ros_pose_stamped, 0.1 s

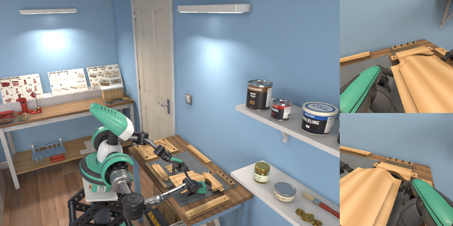R 512 -327 52, -3 50 -87, 100 7 0, 63, tips 18 -8 123, 15 97 126, 6 43 75, -10 40 66, -21 39 60. L 501 -146 51, 4 -50 -86, -100 -8 0, 68, tips 16 9 123, 15 -106 123, 6 -44 74, -10 -40 66, -22 -39 59. Base. Camera -88 -1470 1089, 34 86 -38, 93 -37 -2
right_pose: {position: {x: 0.5124, y: -0.3270, z: 0.0517}, orientation: {x: -0.660, y: -0.706, z: -0.178, w: 0.187}}
right_gripper: {position: 0.0632}
right_thumb: {thumb_x: 0.0176, thumb_y: -0.0082, thumb_z: 0.1229}
right_index: {index_x: 0.0152, index_y: 0.0967, index_z: 0.1259}
right_middle: {middle_x: 0.0060, middle_y: 0.0432, middle_z: 0.0746}
right_ring: {ring_x: -0.0103, ring_y: 0.0399, ring_z: 0.0659}
right_little: {little_x: -0.0213, little_y: 0.0391, little_z: 0.0596}
left_pose: {position: {x: 0.5008, y: -0.1460, z: 0.0510}, orientation: {x: 0.710, y: -0.655, z: 0.190, w: 0.177}}
left_gripper: {position: 0.0684}
left_thumb: {thumb_x: 0.0165, thumb_y: 0.0087, thumb_z: 0.1230}
left_index: {index_x: 0.0149, index_y: -0.1055, index_z: 0.1235}
left_middle: {middle_x: 0.0059, middle_y: -0.0439, middle_z: 0.0741}
left_ring: {ring_x: -0.0099, ring_y: -0.0404, ring_z: 0.0664}
left_little: {little_x: -0.0217, little_y: -0.0393, little_z: 0.0594}
base: {forward: 0.0000, left: 0.0000, turn_left: 0.000}

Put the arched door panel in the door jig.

right_pose: {position: {x: 0.5123, y: -0.3250, z: 0.0523}, orientation: {x: -0.657, y: -0.708, z: -0.177, w: 0.188}}
right_gripper: {position: 0.0622}
right_thumb: {thumb_x: 0.0188, thumb_y: -0.0081, thumb_z: 0.1232}
right_index: {index_x: 0.0173, index_y: 0.0945, index_z: 0.1266}
right_middle: {middle_x: 0.0060, middle_y: 0.0432, middle_z: 0.0745}
right_ring: {ring_x: -0.0104, ring_y: 0.0400, ring_z: 0.0658}
right_little: {little_x: -0.0212, little_y: 0.0387, little_z: 0.0594}
left_pose: {position: {x: 0.5010, y: -0.1477, z: 0.0504}, orientation: {x: 0.708, y: -0.657, z: 0.189, w: 0.177}}
left_gripper: {position: 0.0660}
left_thumb: {thumb_x: 0.0195, thumb_y: 0.0082, thumb_z: 0.1232}
left_index: {index_x: 0.0174, index_y: -0.1013, index_z: 0.1251}
left_middle: {middle_x: 0.0059, middle_y: -0.0439, middle_z: 0.0740}
left_ring: {ring_x: -0.0099, ring_y: -0.0405, ring_z: 0.0664}
left_little: {little_x: -0.0215, little_y: -0.0394, little_z: 0.0593}
base: {forward: 0.0001, left: 0.0086, turn_left: 0.001}
